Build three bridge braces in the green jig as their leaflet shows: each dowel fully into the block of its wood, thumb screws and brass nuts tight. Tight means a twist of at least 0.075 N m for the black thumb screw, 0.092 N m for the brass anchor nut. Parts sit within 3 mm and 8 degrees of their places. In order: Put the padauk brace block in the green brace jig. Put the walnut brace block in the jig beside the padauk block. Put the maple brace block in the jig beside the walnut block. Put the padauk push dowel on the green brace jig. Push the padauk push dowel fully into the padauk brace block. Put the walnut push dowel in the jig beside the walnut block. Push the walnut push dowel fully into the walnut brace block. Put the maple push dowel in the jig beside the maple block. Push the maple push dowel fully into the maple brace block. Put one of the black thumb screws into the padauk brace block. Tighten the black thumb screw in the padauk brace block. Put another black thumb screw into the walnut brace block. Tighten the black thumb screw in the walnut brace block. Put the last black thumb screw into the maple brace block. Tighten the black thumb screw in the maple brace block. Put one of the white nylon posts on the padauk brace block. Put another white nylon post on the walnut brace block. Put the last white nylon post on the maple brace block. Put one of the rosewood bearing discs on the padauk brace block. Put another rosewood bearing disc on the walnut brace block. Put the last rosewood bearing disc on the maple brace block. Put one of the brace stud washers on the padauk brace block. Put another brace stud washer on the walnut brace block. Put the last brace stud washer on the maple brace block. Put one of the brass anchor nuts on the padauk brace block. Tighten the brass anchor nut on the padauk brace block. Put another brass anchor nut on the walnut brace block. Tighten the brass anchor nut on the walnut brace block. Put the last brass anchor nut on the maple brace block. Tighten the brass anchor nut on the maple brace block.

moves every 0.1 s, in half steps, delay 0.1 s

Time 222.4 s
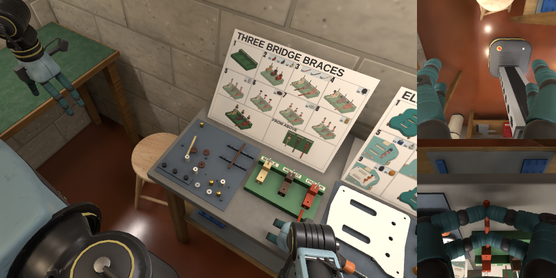C554 R554671294516595526415500553000t519494609i519507609m481505608r481495608e524584215 L401628376500600500585500447112t519566631i519434631m481434631r481566631e332544361

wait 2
R502496500500498500500
R506494501
R509494502
R510496506
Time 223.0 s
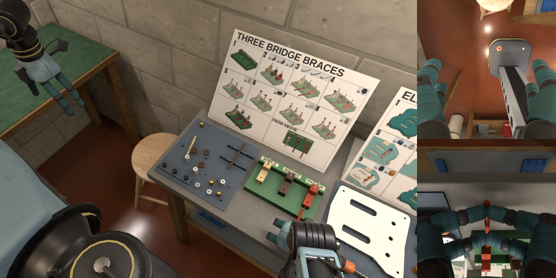C554 R555671294516595526415500552000t519494609i519507609m481505608r481495608e524584215 L401628376500600500585500447112t519566631i519434631m481434631r481566631e332544361

R508496509
R506498511
R506498511
R505500513
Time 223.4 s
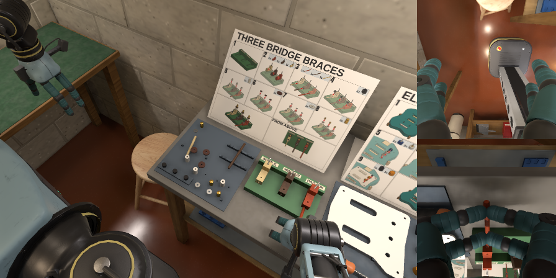C554 R556670296516595526415500552000t519494609i519507609m481505608r481495608e525584216 L401628376500600500585500447112t519566631i519434631m481434631r481566631e332544361

R498498498
hold
hold
hold
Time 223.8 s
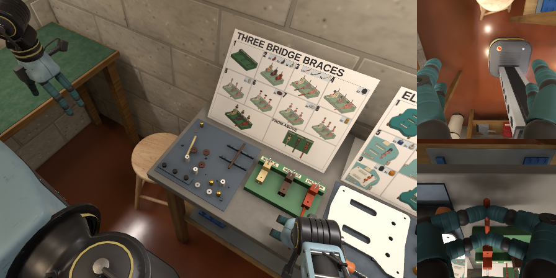C554 R556670296516595526415500552000t519494609i519507609m481505608r481495608e525584217 L401628376500600500585500447112t519566631i519434631m481434631r481566631e332544361

hold
hold
R500496498
R500494500
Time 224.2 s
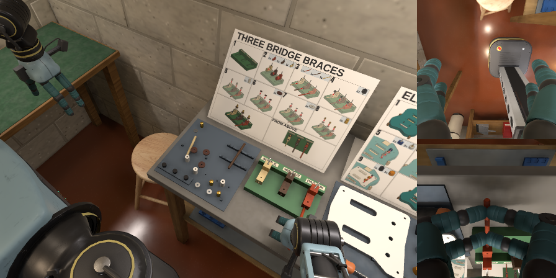C554 R556670296516595526415500552000t519494609i519507609m481505608r481495608e525584216 L401628376500600500585500447112t519566631i519434631m481434631r481566631e332544361

R500492500
hold
R498496502
R501496504
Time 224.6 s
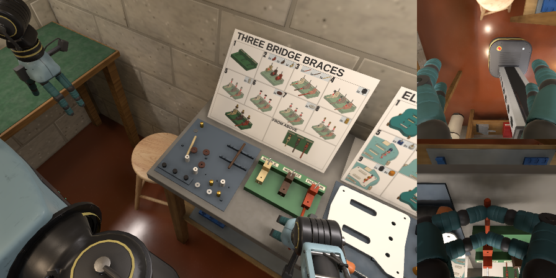C554 R556669296516595526415500552000t519494609i519507609m481505608r481495608e525584216 L401628376500600500585500447112t519566631i519434631m481434631r481566631e332544361

R501498506
R503498505
R503500505502502498500
R504500509
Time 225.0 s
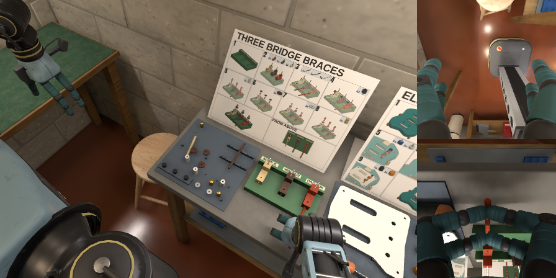C554 R557669296516595526415500552000t519495609i519507608m481505608r481495608e525584217 L401628376500600500585500447112t519566631i519434631m481434631r481566631e332544361

R497498497500500500500i500492494m500492494r500508494
hold
hold
R495498497
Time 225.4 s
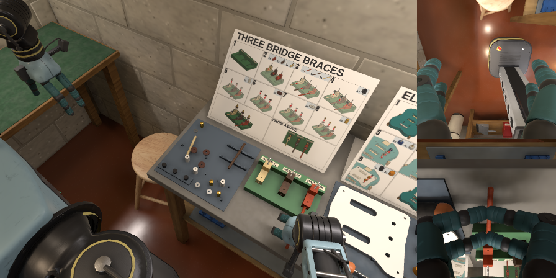C554 R557669297516595526415500553000t519495608i519506608m481505608r481495608e525584217 L401628376500600500585500447112t519566631i519434631m481434631r481566631e332544361

hold
hold
R498492500498500500500i500492495
R496484499495502503500t500504497i500493495m500493495r500507495
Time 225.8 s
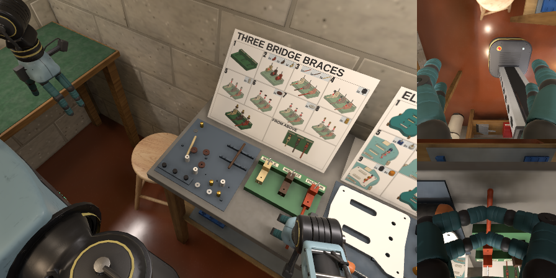C554 R557669297516595526415500552000t519495608i519506608m481505608r481495608e525584217 L401628376500600500585500447112t519566631i519434631m481434631r481566631e332544361

R493472497487502507500i500494496
R491462498480502512500m500494496r500506496
R491456498477502515500t500503498
R491456498477502515500i500494496
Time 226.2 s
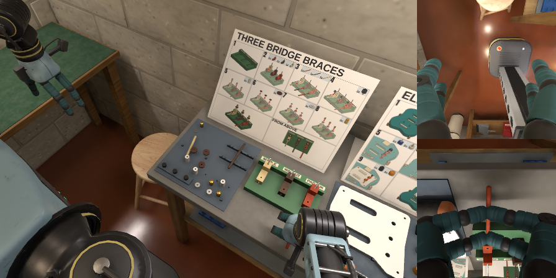C554 R556666296513597520415500553000t519495608i519506608m481505608r481495608e526584218 L401628376500600500585500447112t519566631i519434631m481434631r481566631e332544361

R492464500480502512500m500494496
R494474499486502509500r500506496
R496484499
hold
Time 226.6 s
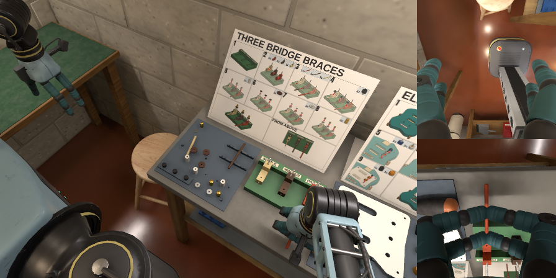C554 R555660296506599509416500554000t519495608i519506608m481506608r481494608e528585221 L401628376500600500585500447112t519566631i519434631m481434631r481566631e332544361

hold
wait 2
Rt500501501i500497500m500496500r500504500
Rt500491512i500508513m500508513r500492513
Rt500469523i500533524m500533524r500467524
